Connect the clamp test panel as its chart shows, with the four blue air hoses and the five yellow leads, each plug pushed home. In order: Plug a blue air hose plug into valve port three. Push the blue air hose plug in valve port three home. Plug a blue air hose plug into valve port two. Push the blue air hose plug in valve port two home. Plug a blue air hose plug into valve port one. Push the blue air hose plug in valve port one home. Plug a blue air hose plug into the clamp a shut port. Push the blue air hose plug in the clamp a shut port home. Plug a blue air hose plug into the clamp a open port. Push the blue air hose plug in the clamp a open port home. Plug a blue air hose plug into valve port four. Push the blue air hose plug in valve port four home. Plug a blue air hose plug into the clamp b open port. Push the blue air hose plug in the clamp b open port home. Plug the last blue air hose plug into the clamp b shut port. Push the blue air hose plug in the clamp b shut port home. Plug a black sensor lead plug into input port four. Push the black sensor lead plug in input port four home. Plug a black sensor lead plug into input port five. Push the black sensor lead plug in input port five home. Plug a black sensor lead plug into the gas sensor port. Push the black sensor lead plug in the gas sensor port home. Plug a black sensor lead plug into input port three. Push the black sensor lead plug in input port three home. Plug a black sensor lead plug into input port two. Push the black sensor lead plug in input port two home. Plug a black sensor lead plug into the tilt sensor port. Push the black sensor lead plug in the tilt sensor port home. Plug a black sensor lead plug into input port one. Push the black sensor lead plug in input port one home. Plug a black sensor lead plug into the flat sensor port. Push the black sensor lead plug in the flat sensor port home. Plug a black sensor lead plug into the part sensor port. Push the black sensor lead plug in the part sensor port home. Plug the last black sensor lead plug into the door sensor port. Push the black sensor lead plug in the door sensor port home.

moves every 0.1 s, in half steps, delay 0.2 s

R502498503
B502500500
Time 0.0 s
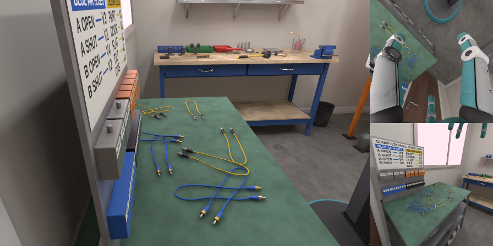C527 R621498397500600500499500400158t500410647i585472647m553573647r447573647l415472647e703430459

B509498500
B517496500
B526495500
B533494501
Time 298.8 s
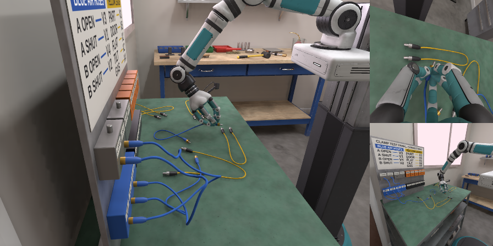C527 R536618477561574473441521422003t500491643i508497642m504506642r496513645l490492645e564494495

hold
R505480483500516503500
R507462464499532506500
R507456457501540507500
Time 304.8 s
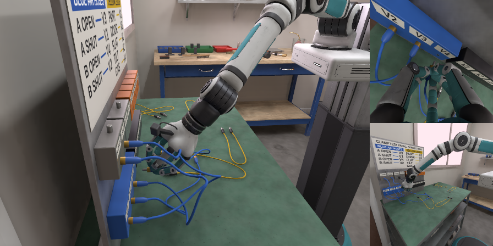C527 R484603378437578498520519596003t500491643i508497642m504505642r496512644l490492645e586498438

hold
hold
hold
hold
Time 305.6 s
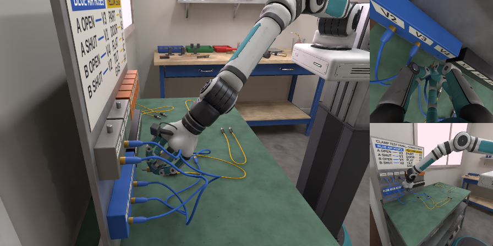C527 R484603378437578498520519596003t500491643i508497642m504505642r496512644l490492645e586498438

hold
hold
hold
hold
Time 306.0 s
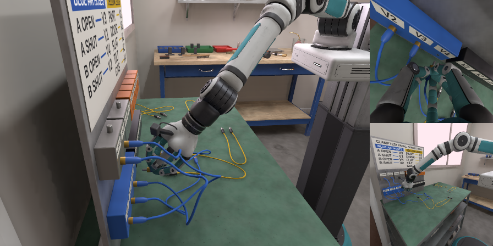C527 R484603378437578498520519596003t500491643i508497642m504505642r496512644l490492645e586498438

hold
hold
hold
hold
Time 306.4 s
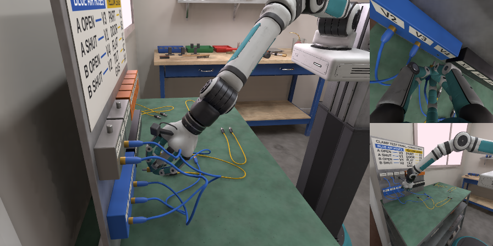C527 R484603378437578498520519596003t500491643i508497642m504505642r496512644l490492645e586498438

hold
hold
hold
hold
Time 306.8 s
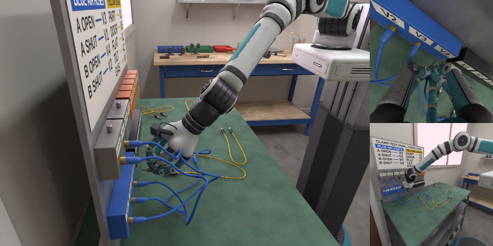C527 R484603378437578498520519596003t500491643i508497642m504505642r496512644l490492645e586498438

hold
hold
hold
hold
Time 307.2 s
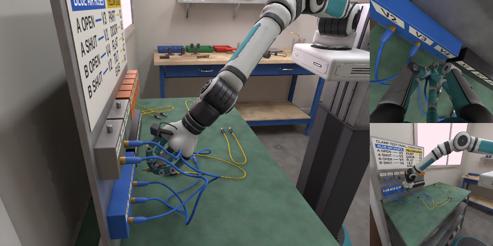C527 R484603378437578498520519596003t500491643i508497642m503505642r496512644l490492645e586498438

hold
hold
hold
hold
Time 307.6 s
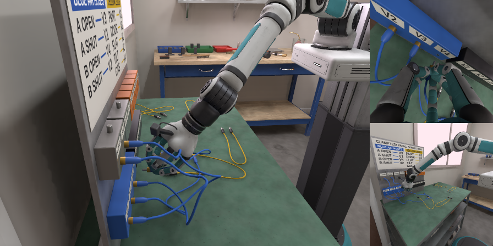C527 R484603378437578498520519596003t500491643i508497642m503505642r496512644l490492645e586498438

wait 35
R491496502498502501500
R481496502
R481498502
R487498503
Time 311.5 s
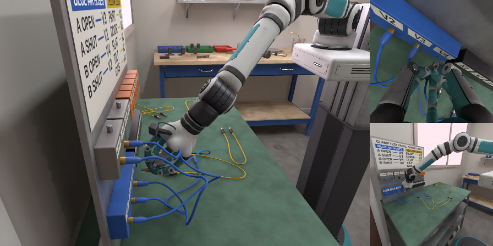C527 R482603378437578498521520596003t500491643i508497642m503505642r496512644l490492645e586499438

R492496503
R497496502
R500496503
R500498503
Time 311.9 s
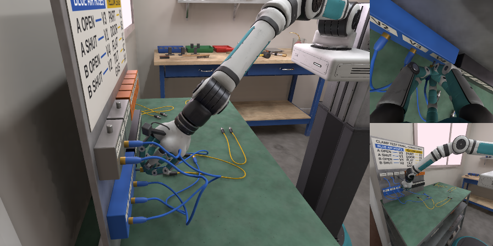C527 R479603378437578498521520596003t500491643i508497642m503505642r496512644l490492645e585503438

R500498503
R500498503
hold
hold
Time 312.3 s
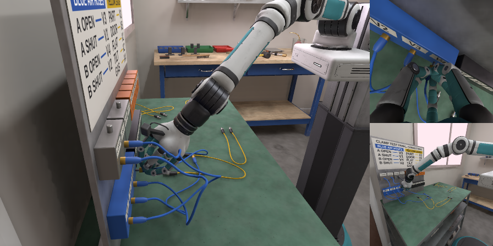C527 R479603378437578498521519596003t500491643i508497642m503505642r496512644l490492645e585503438

hold
hold
hold
hold
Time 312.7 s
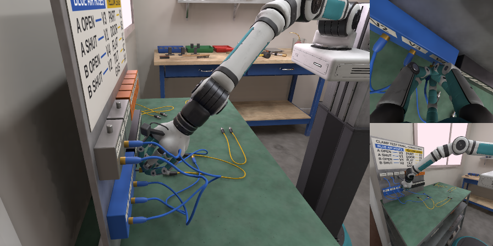C527 R479603378437578498521519596003t500491643i508497642m503505642r496512644l489492645e584504438

hold
hold
hold
R500496503
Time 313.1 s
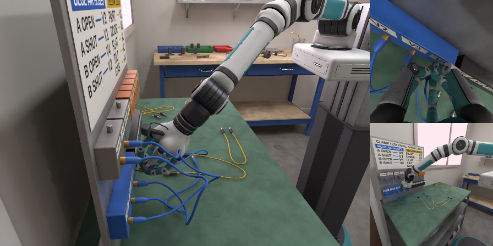C527 R479603378437578498521520596003t500491643i508497642m503505642r496512644l489492645e584504438

hold
R500496503
R497494502500500503500
hold
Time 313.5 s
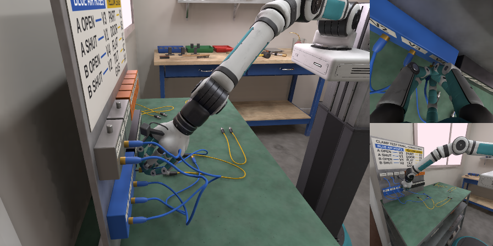C527 R479603378437578498521519596003t500491643i508497642m503505642r496512644l489492645e584504438

R497494502498500507500
R498494504500500516500
R501496504499500521500
R502496503497500525500
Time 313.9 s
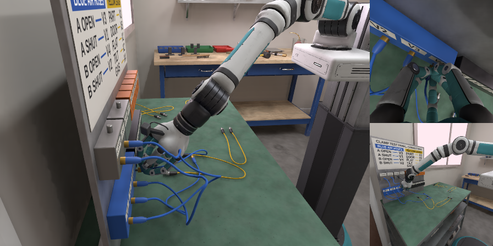C527 R478603378434575497520521596003t500491643i508497642m503505642r496512644l489492645e584504438

R502496503497502528500l530516473
R501498502498502530500
R501498502498500527500
R500496503498500517500
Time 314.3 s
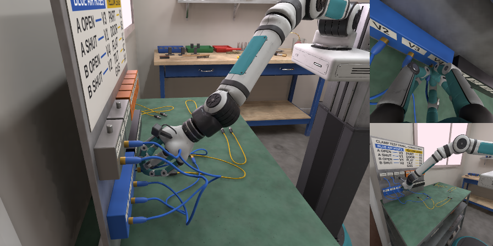C527 R478603378422562496516526595002t500491643i508497642m503505641r496512645l489492645e586502437

hold
hold
hold
hold
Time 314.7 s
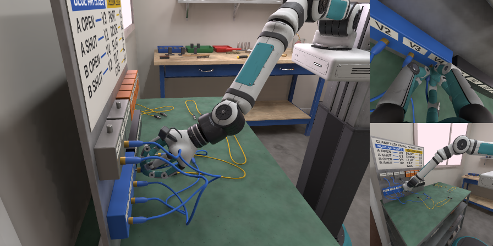C527 R478603377417555496513528595002t500491643i508497642m503505641r496513645l489492645e587504436

hold
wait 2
R497490502r516472474l530515473
R497488502t500514490i478508482m488483483r513476479l526513478
R497488502t500502498i493503495m497495496r504488492l511508491
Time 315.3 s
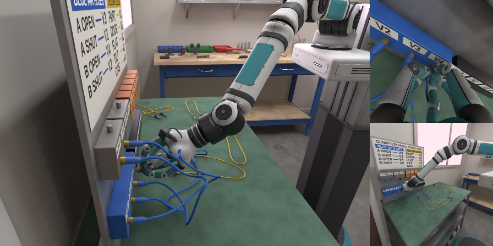C527 R478603377417555496513528595002t500491643i508497642m503505641r496513645l489492645e587504436

R498488504t500494503i505499503m505506504r497499500l498503500
Rt500488504i512497504m510512505r493505502l491500502
Rt500486503i514496503m512515505r491507501l488500501
Rt500488502i512496502m510513503r491507501l487499501
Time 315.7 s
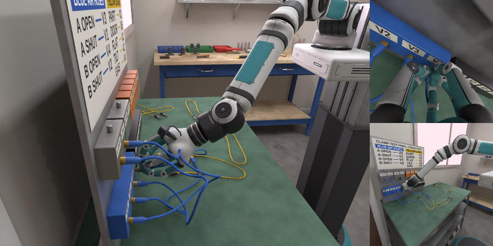C527 R478602377416554496513528595008t500488644i511496644m504506642r494514645l487492646e587503436

Rl489499501
Rt500497500l495500500
Rr499501500l499500500
Ri502500500l501500500
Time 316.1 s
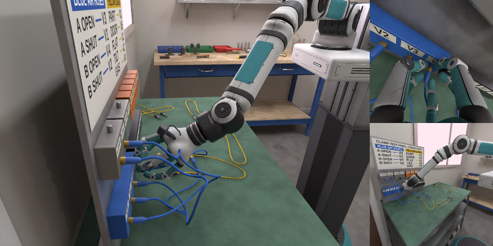C527 R477602378416554496514528595035t500474647i524492647m515520646r485521647l474492647e587503436

R504498502t500498500i503500500m501501500r499501500l500499500
R510500503501494504500t500497500i503499500m501502500r498502500l499499500
R512504503502490509500
R510508503502490509500r499501500
R502512503501492504500t500502500i498501500m499499500r501499500l502501500
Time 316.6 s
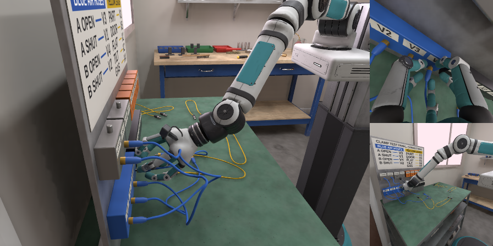C527 R478602378415552494510528596040t500472647i527491647m516522646r484523647l473491647e587502436

R500512503t500505500i495502500m497496500r503496500l505502500
R502508503
Rt500505500i495502500m497496500r503496500l505502500
Rt500505500i495502500m497496500r503496500l505502500
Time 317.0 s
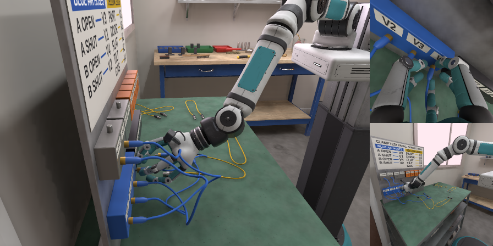C527 R479605377414550490505527596036t500474647i525492647m515521647r485521647l475492647e587504436

Rt500505500i495502500m497496500r503496500l505502500
Rt500505500i495501500m497496500r503496500l505502500
Rt500505500i494501500m497496500r503496500l505502500
Rt500505500i494502500m497496500r503496500l505502500
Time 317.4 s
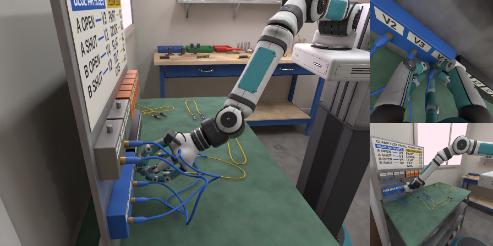C527 R479605378414550490505527596025t500480647i519494647m512517647r488517647l481494647e587504436

Rt500505500i494502500m497496500r503495500l506502500
Rt500505500i494502500m497495500r503495500l504501500
R501496502t500505500i494502499m497495500r500499499l501500499
Rt500505500i499501499m497495500r500500499
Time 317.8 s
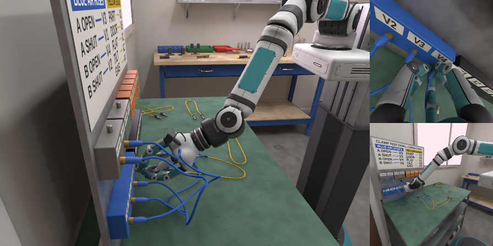C527 R479605377414550490505527596015t500486647i513496647m509512647r490513647l485495648e587504436

Rt500501499i496501498m498498499r503496498l505502498
Rt500511493i482506489m490486489r512483490l520506489
R498498504t500520486i469510477m482475477r520473478l532510478
R495498504t500527480i462512467m478470468r524467468l539513467
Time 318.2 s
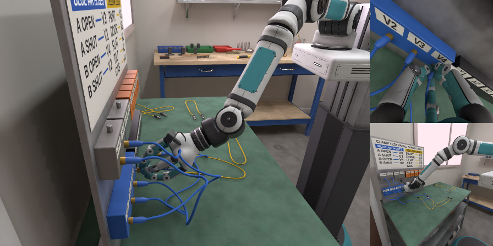C527 R479605377414550490505527596011t500488647i512496648m507510648r490513648l485495648e587504436

R492500503
R489502506500500500500t500525481r522469469l537513468
R487504505
R484504505
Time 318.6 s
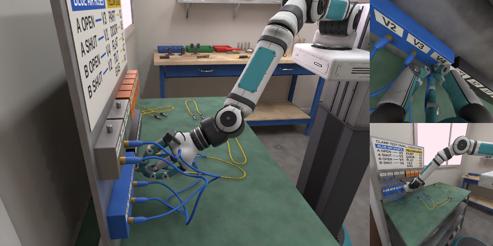C527 R479604377414550490505527596007t500490646i510497647m506509646r492511647l488496647e587504436

R479506506
R478506507
R481506508
R481508508
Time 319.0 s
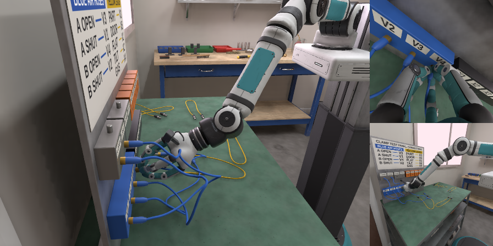C527 R477605377414549490504527596007t500490645i510497647m506509646r492511647l488496647e586506436

R481510508
hold
hold
hold
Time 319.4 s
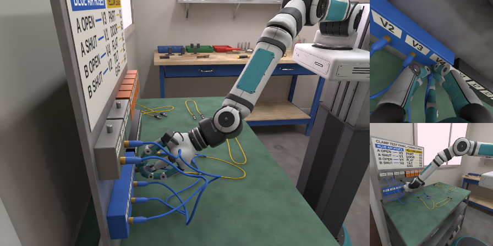C527 R477605377413549490504527596007t500490645i510497647m506509646r492511647l488496647e586506436

R488508507
R492504506
R497502505
R499500506
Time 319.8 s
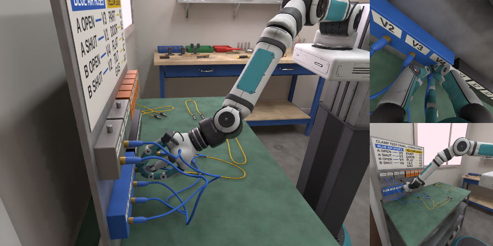C527 R477605377413549490504527596007t500490645i510497647m506509646r492511647l488496647e586506436

R499498506
Rt500524482i464511468m480471470l536512469
Rt500517488i473509478m485479480r517476479l528510479
Rt500501497i493502493m496495494r505492493l509503493
Rt500490501i508497499m505507500r497504499l494499499
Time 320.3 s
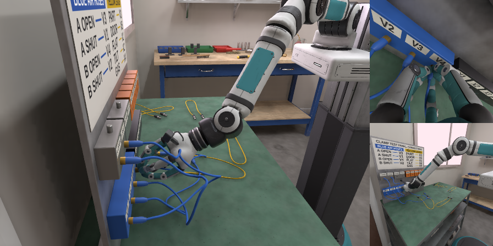C527 R477605377414549490505527596007t500490645i510497647m506509646r492511647l488495647e586505436

R500498503t500489501i510497500m507509501r495506500l492498500
Rt500489502i511497501m507510502r495507501l491499501
Rt500495501i507498501m504506501r496506501l494499501
Rt500499500i502499500m501501500r499502500l498500500
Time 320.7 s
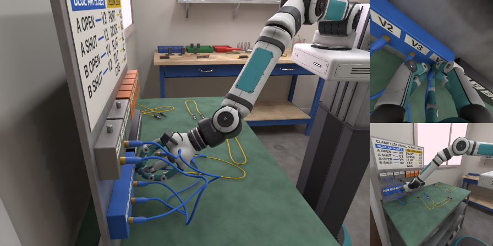C527 R477605377414550490505527596021t500481646i517494646m510514646r489515646l483494646e586505436

R505496503t500499500i501499500m501501500r499501500l499499500
R510494503t500496500i504499500m503503500r497503500l496498500
R515492503t500495500i505499500m503504500
hold
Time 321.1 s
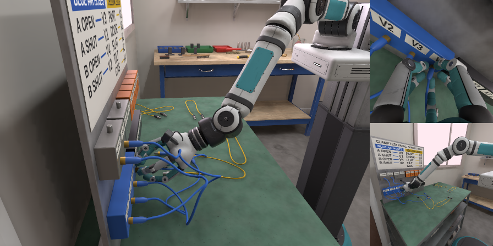C527 R477605377414550490505527596029t500477647i521493646m513518647r487518647l479493647e586505436

Rr499502500
hold
hold
R521484504t500499500i501499500m501502500r499502500l498500500
R542470508t500495500i505498500m503504500r497504500l495498500
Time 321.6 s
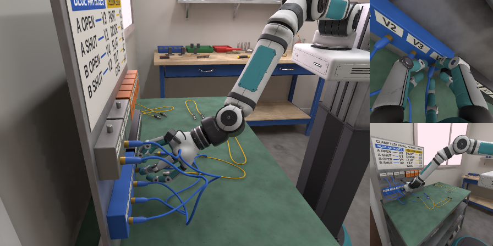C527 R479604378414550490505527596038t500473647i526492646m516522647r484522647l475492647e587503436

R558470523t500494500m503505500r496505500l494498500
R565482541500502497500
R552500566501502494500t500498500
R534516585503502490500m501501500
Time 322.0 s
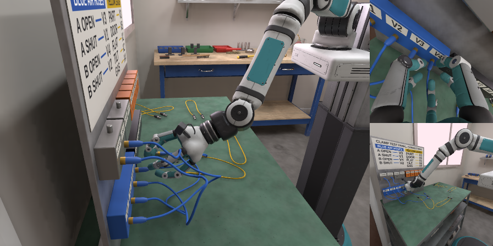C527 R486600380414550490505527596045t500469647i529491646m518525646r482525646l471490647e590494436

R518524595502504486500i501500500
R514524593500504484500
R513524591500502484500
R515522590500502484500
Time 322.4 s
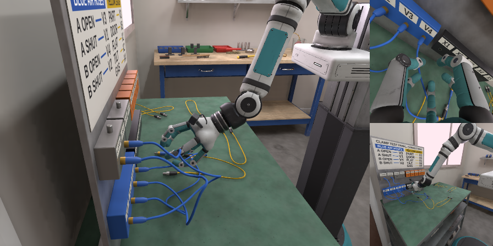C527 R494603396417556492508526596050t500467647i531490646m519527647r481527647l469490647e589484441

R514522593502502483500
R511522595503502485500
R511526595502504486500
R513526591502504486500
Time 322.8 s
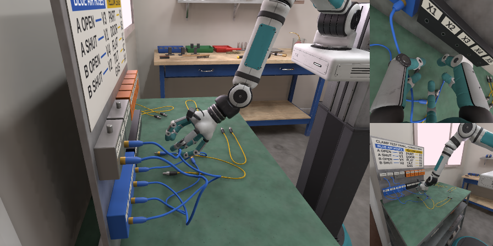C527 R497608416424565493512524596050t500467647i531490646m519527647r480527647l469490647e585479450

R514522583501502489500
R513518571501502492500
R510510545
R505502519500500497500
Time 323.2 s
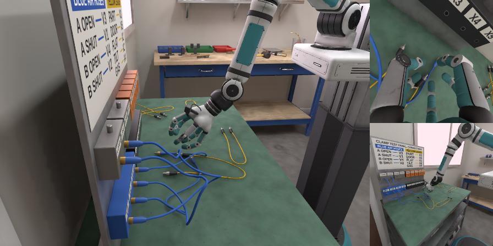C527 R500614435431572496516521596050t500467647i531490646m519527647r480527647l469490647e581477459

R501498504
hold
hold
hold
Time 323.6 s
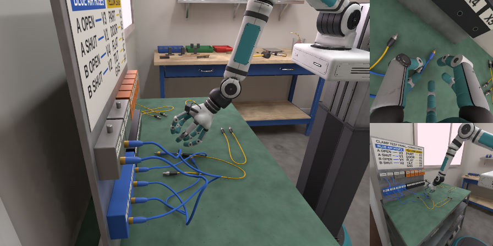C527 R501616441433574496517521596050t500467647i531490646m519527647r480527647l469490647e579476462

hold
R470510501
R440524498
R433528499
R443522499498502501500
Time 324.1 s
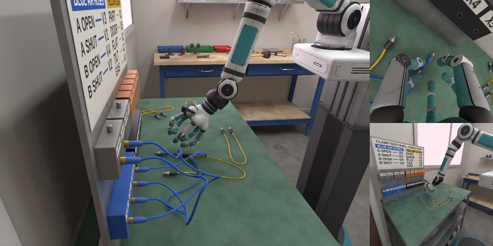C527 R496618441433574496517520596050t500467647i531490646m519527647r480527647l469490647e578478462

R459520499
R470524501
R480524500500500500500
R490520500
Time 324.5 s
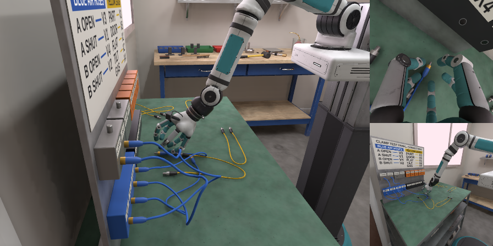C527 R484624440433574497518521596050t500467647i531490646m519527647r480527647l469490647e573488463

R498512501
R501504502
hold
hold
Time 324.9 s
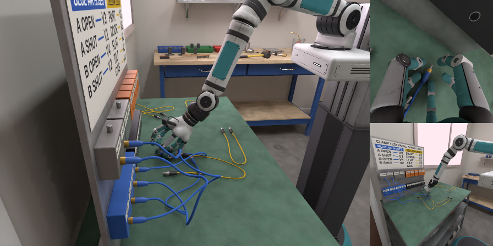C527 R482628440433574497518521596050t500467647i531490646m519527647r480527647l469490647e572493463

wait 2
R501498502
R501500502
R503502500t500502500i499500500m499499500r501499500l502501500
R503504500t500505500i495501500m497496500r503496500l506502500
R501506502t500509500i492502500m495493500r505493500l509503500
R501508502t500511500i490503500m494491500r505491500l510504500
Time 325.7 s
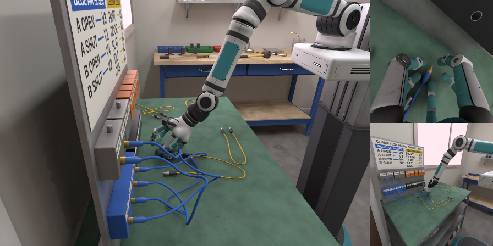C527 R482628439433574497518521596050t500467647i531490646m519527647r481527646l469490647e571494463

R501508502t500511500i489504500m493490500r506490500l511504500
R501506502t500511500i488504500m493490500r506490500l511504500
R501504502t500505500i489504500m493491500r505491501l505502500
R498502501t500506500i495502500m496495500r501495500l498501500
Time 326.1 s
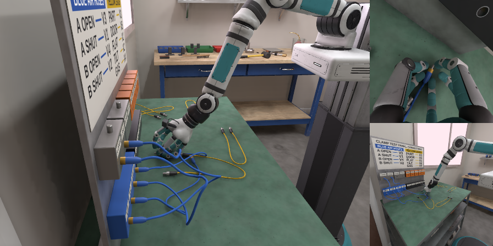C527 R482630439433574497518521596029t500479647i522493647m514519647r488519646l480493647e571495462

R498500501t500501500i498501499m499498499r499497499l502503499
Rt500506497i493502495m495494495r503491494l510507495
R501496502t500511493i484505489m491487489r508484489l519510489
R504480502t500516490i479507485m487482485r512478484l524512483
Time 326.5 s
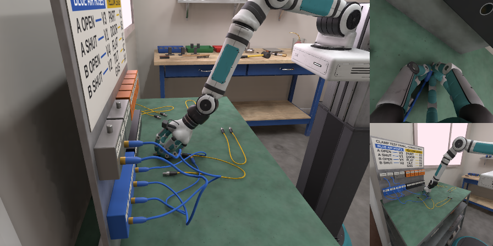C527 R482631439433574497518521596014t500486647i513496647m508511647r493515648l484492647e571496462

R511458504t500516489i478507483m487481483r513475481l526513480
R531438507t500513492i482506487m490485488r510478485l521511484
R546430507t500512493i483506488
R535452506t500512492i482506487m490485488r510478485l522512484
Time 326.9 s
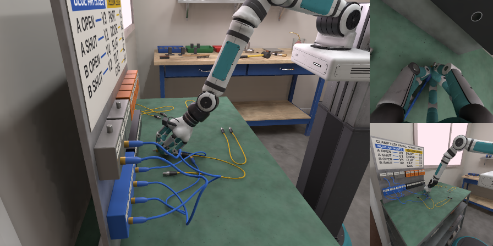C527 R482627439433574497518521596005t500491644i508497643m504507643r496514645l489492645e572492463

Rt500513491i481506486m489484486r511477483l523512483
Rt500512492i482506487m490485487r510478484l522512484
Rt500509494i486505490m492488491r508481488l518511487
Rt500507496i489504493m494491494r506484491l515509490
